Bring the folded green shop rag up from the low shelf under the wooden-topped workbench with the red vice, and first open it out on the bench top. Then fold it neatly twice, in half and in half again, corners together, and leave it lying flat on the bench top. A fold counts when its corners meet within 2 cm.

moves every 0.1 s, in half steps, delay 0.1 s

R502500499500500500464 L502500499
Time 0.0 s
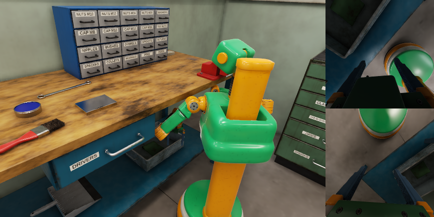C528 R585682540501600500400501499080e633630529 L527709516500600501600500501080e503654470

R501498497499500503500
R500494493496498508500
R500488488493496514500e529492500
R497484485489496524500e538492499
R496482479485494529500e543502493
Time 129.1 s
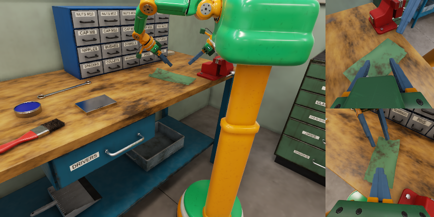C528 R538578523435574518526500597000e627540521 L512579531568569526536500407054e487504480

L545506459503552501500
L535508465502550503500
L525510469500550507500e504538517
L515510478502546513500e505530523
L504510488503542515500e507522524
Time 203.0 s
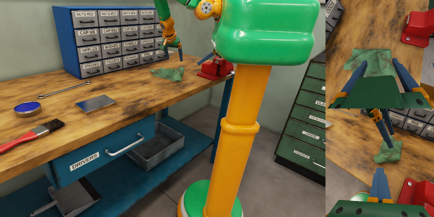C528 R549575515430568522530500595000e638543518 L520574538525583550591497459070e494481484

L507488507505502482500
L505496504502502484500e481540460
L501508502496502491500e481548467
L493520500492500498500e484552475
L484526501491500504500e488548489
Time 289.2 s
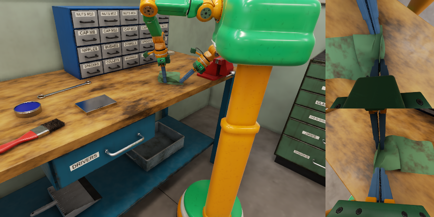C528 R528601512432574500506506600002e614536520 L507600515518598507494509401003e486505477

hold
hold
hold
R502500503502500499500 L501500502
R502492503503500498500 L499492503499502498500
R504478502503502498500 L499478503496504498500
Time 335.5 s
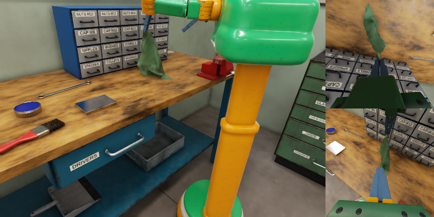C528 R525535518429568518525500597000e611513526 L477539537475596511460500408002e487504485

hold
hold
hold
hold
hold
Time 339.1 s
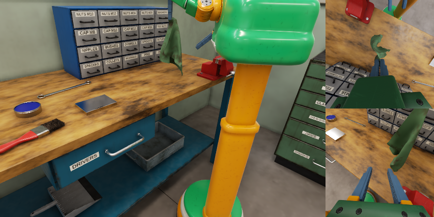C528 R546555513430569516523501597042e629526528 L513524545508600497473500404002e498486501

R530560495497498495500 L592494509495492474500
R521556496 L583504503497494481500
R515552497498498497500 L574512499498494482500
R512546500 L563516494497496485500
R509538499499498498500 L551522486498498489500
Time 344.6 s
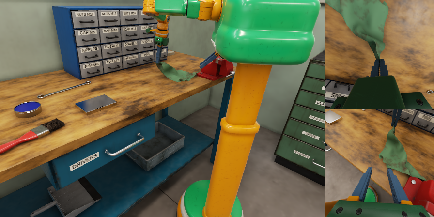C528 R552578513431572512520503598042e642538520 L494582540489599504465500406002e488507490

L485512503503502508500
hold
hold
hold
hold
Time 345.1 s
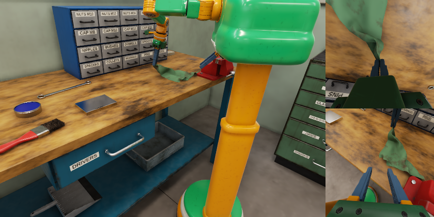C528 R552578513431572512520503598042e642538520 L490585541484598506463500407002e488508491

hold
R493504500
R481508500
R466512503503498501500
R454516506
R449522507504498502500
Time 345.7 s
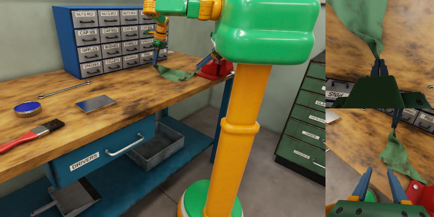C528 R547580514431572512519502598042e638539520 L490585541484598506463500407002e488508491

R454526506504496502500e458506499
R461528506e465504497
R467528505502498503500e471508493
R479520502
R488514500502498503500
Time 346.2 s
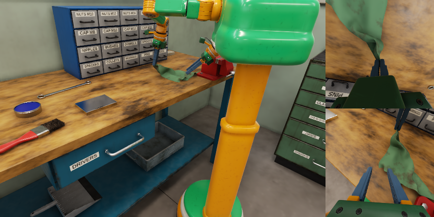C528 R535588516430570512517501599042e627542519 L490585541484598506463500407002e488508491

hold
hold
hold
R496504501502502499503
R489508505502504499500
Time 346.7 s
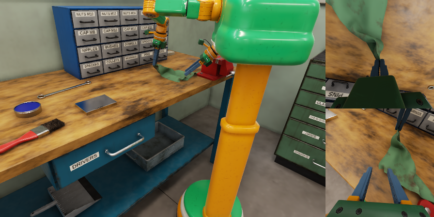C528 R534589516429570512516500599043e626542518 L490585541484598506463500407002e488508491

R481512508501504502500
R473514510501506502500
R473518510502506499500
R477520508503506501500
R483524507
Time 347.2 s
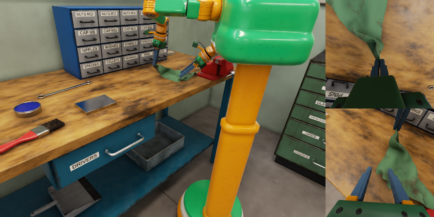C528 R527593519430570516521499598045e620544516 L490585541484598506463500407002e488508491

R489524502
R494520499
R500518500
R502514499
R501510497
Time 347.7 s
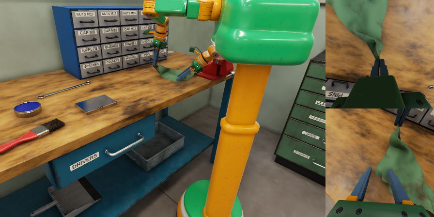C528 R524599520430569517522498598045e616546513 L490585541484598506463500407002e488508491

hold
hold
hold
R504502499
R503508501
R503510501
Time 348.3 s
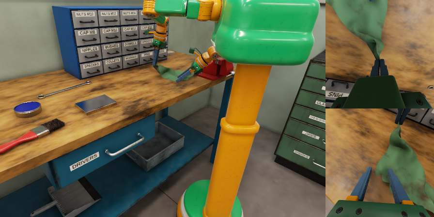C528 R524600520430569517522498598045e616546512 L490585541484598506463500407002e488508491

R503510498
R504510499499500498492
R504508502
R504506502499502498491
R503506505
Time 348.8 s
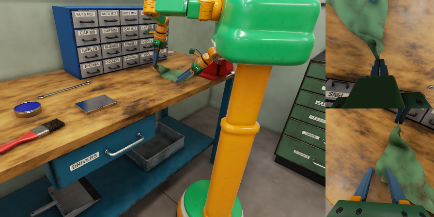C528 R524601520430569518521497598030e615546512 L491585541484598506463500407002e488508491

R504506507499500498490
R505504508501500497490
R505504508501500497494
R505504508
R505506508502500499495
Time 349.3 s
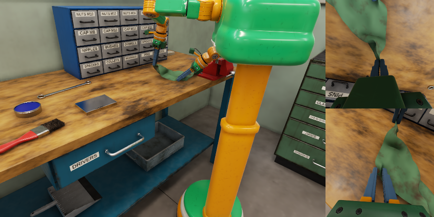C528 R524601522430569518521496598013e616546512 L490585541484598506463500407002e488508491

R505504508
R507504507
R504504507501502497500
R503504505
R503504505
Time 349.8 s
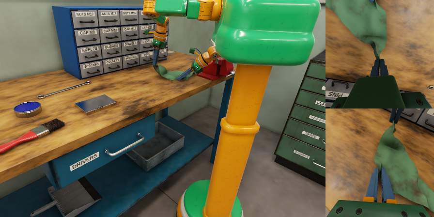C528 R525601524430569519522495597008e616545513 L490585541484598506463500407002e488508491

hold
hold
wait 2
R503504501500500500497
hold
hold
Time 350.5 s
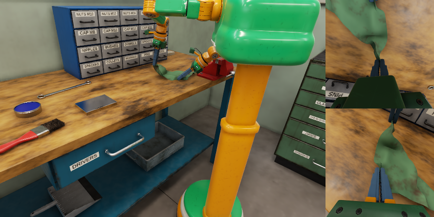C528 R525601525430569519522495597003e616545513 L490585541484598506463500407002e488508491

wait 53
R503500498 L497498499
R503494498499500498500 L494494499
R502482496497500499500 L490488499
R504472495496498501500 L489484498
R504462492496498501500 L488480496
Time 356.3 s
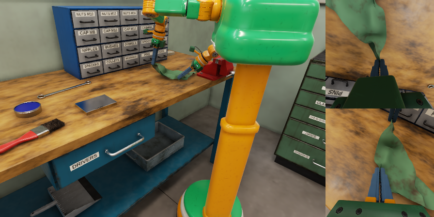C528 R525598525431570518522496598003e616544514 L488583541484599507463500407002e488508490

R504456492 L488478496
R503454491 L489476498501500502500
R502454492 L491478497
R501464494 L492482496501500504500
R502476496 L495488496
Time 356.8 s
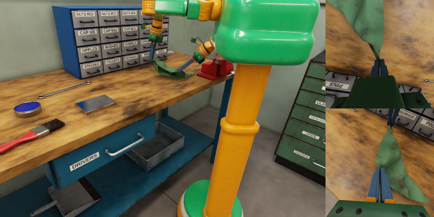C528 R526587524431570517521498598003e618541518 L485578540484598507463501407002e488508487

R502488496
hold
L503498498
hold
hold
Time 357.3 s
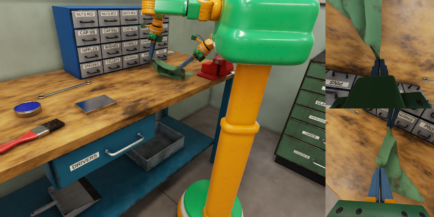C528 R526585523430570517521498598003e618540519 L484576540482598507463500407002e487507487

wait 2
R502486496 L501490497
R502470496498500501500 L499478496
R502450492 L497460492502500503500
R501432490498502501500e490466518 L496446491
R501422487 L496440491501502504500
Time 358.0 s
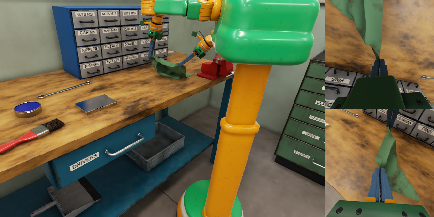C528 R526579523430570516522499598003e618537520 L484572540481598508463501407002e487507485

R501418487498500501500 L496436491501502504500
R501418487498500501500 L496432491502502506500
R501422487498502501500 L496434491
R500424488 L496434491499502506500
R500426488 L497432492
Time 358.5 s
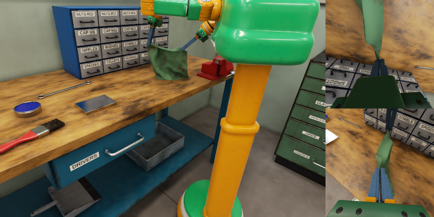C528 R526557521430570517523500597003e615527525 L482554538478597510461501408002e487506482

R501430487500502500500 L497434492501500504500
R502434489 L498438494501500504500
R501450490 L498454494
R500468493 L501470494
R502484496 L502484496
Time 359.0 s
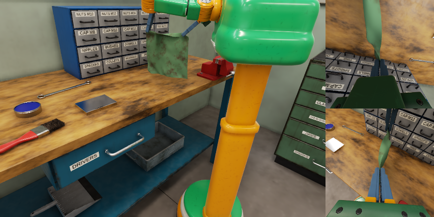C528 R526540518431570517525500597003e610517526 L481539536476596511461500408002e487502484

hold
hold
hold
hold
hold
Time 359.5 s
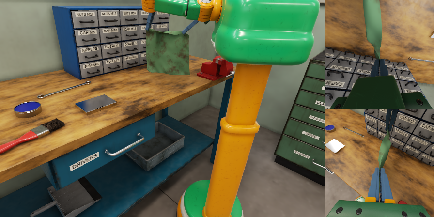C528 R525538518431570517525500597003e610516526 L481537536475596511461500408002e487502485

hold
hold
hold
hold
hold
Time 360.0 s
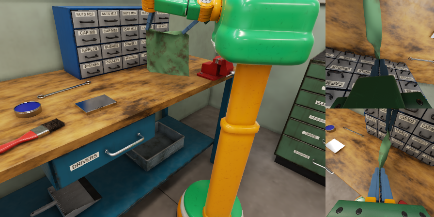C528 R525538518431570517525500597003e610516526 L481537536475596511461500408002e487502485

hold
hold
hold
hold
hold
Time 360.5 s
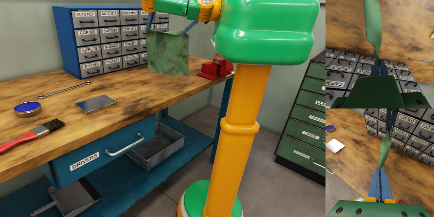C528 R525538518431570517525500597003e610516526 L481537536475596511461500408002e487502485

hold
hold
hold
hold
hold
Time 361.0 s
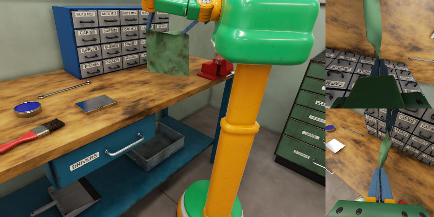C528 R525538518431570517525500597003e610516526 L481537536475596511461500408002e487502485

hold
R501502494 L501502497501502502500
R500504493 L498504494
R498506487 L495508489
R496510483 L491510487
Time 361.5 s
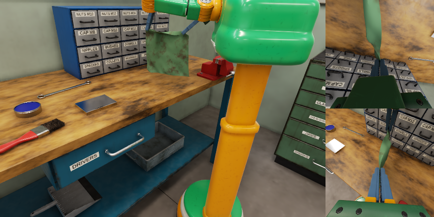C528 R525538518431570517525500597003e610516526 L480537535475596511460500408002e487502484

R495512482500498500500 L490512485
R498512482 L492512484
R500508488 L494508487
R501504490 L497504492
R503502493499498498500 L499502496
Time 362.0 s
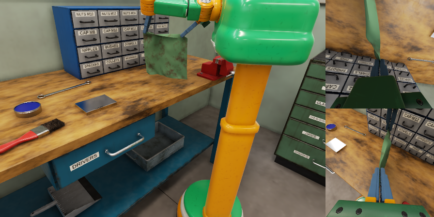C528 R524541514431570517524500597003e608518525 L477540532475596511460500408002e487505480

hold
R503500498
hold
hold
hold
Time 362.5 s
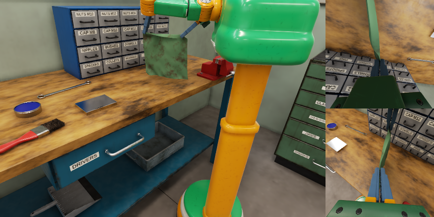C528 R524542514431571516523500597003e608518524 L477541532475596511460500408002e486505480

hold
R502500496
hold
hold
hold
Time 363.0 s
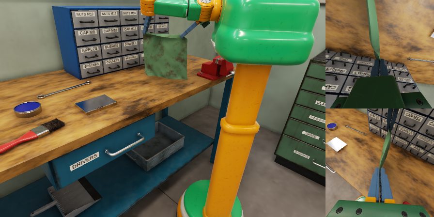C528 R523542514431570516523500597003e608518524 L477541532475596511460500408002e486505480

hold
hold
hold
hold
hold
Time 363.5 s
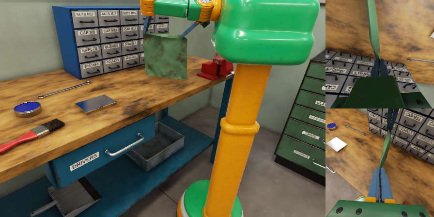C528 R523542514431570516523500597003e608518524 L477541532475596511460500408002e486505480

hold
hold
hold
hold
hold
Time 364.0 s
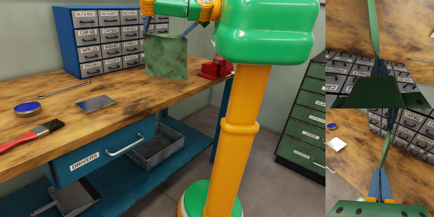C528 R523542514431570516523500597003e608518524 L477541532475596511460500408002e486505480

R503500498
R506504501 L504504502
R510510508500502500500 L507510507
R512518518500504500500 L511518517503500501500
R514524529502504499500 L515524526504502499500
R518526538503504501500 L517526537506502498500
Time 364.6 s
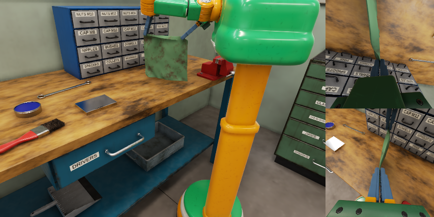C528 R525545517431571517525500597003e610519525 L478544535475596512460501408002e487505481

R520526545501504502500 L519526543506500498500
R522526548499506503500 L522526548506500498500
R523526550501506502500 L521526551506502498500
R521528551501506502500 L521526551508502497500
R521528551501508502500 L521528551508500497500
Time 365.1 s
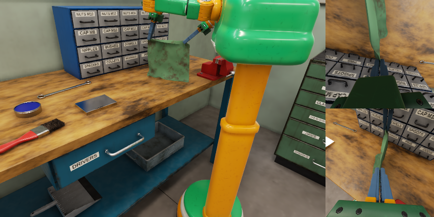C528 R530552530431569521529500596003e618524527 L483551548476596515460504409002e488503489

R521530551501508502500 L521530551506500498500
R521532551502508503500 L520532549507502500500
R521536546502508503500 L521536546509502499500
R520538545501508502500 L520538545508500497500
R519542543501510502500 L517540541508500497500
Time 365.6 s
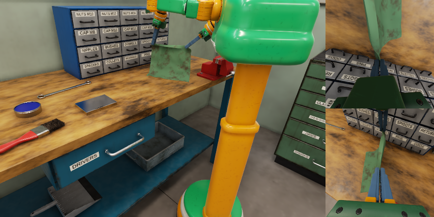C528 R535562544431567526535500594003e626529527 L488561562478596519460509409002e492504499

R518544538501510502500 L515544538508500497500e518506531
R516546535504508502500 L516546535508502497500
R515546531504508502500 L515544531508502497500
R513546523501506502500 L513544523
R511544517500506500500 L510544515506500498500
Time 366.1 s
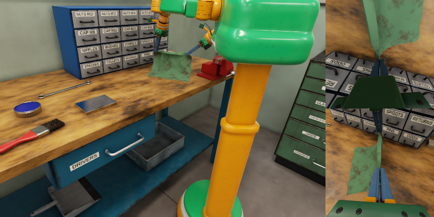C528 R538574554432566532542500591003e629534524 L491573572481595524460515409002e496506507

R507542510 L507540510
R505536504500504500500 L505534504
R504526502 L503526501
R504516499 L503518498
R503508498 L503508498503500501500
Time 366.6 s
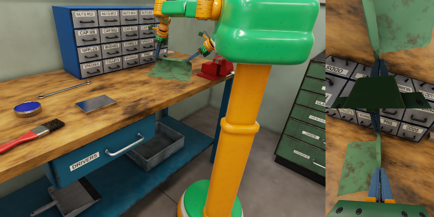C528 R539584557432566533544500590003e628539521 L492583575481595526461517410002e499511510

hold
hold
hold
hold
R499500491499498498500 L501500490498500501500
R499504484498496494500 L498502482497498499500
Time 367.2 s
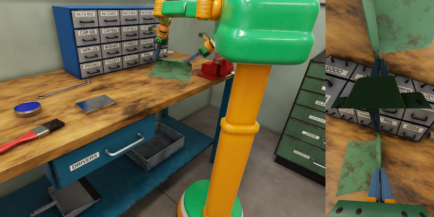C528 R539585556433566533544500590003e628539521 L492584575481594527461517410002e499511510

R497508473496494491500 L496506469496496501500
R493508464495490489500 L494510458494494502500
R494510458495486489500 L493510452491494501500
R495510456496484491500 L491510451490494499500
R495512456497484492500 L491512451491494501500
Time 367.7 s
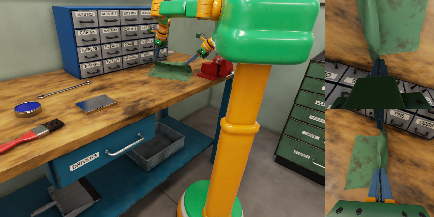C528 R537587548436573525536500593003e625538522 L490586566479596521464512407002e496511506

R493512457497486495500 L493512449491494501500
R494514458498488497500 L495514453490494499500
R495516460499488498500 L493516457490496499500
R496516464500490500500 L494516461493496500500
R496516469500492500500 L496514464493494500500
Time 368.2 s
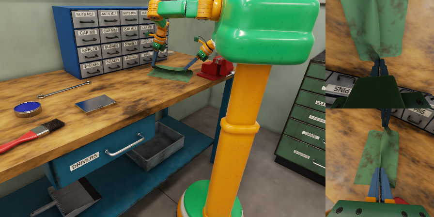C528 R535591538436575516525500597003e623539521 L488590554478597512469505405002e493512501

R497516473500494500500 L496514469494494499500
R497514478500496500500 L498514475497496499500
R499510484500496500500 L498510482497496499500
R501506487 L500506488
hold
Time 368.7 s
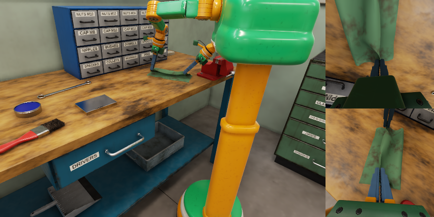C528 R534595533436576514520500598003e622541519 L486594548479597508473502404002e491513498

L502500496
hold
hold
R500510488497498502500 L501508490497500499500
R498518479492498503500 L500516486496498498500
R498518479494500502500 L501518487
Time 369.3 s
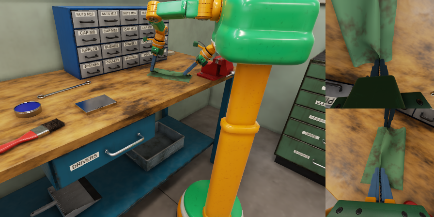C528 R534597531435575512519502598003e622542518 L486596546479598506473500404002e491513498

R499516484 L501514490
R501510490 L502508492
R501504494500500500512 L501502494500500500512
R502500492 L501500490
R500500486500500500518 L500500486500500500515
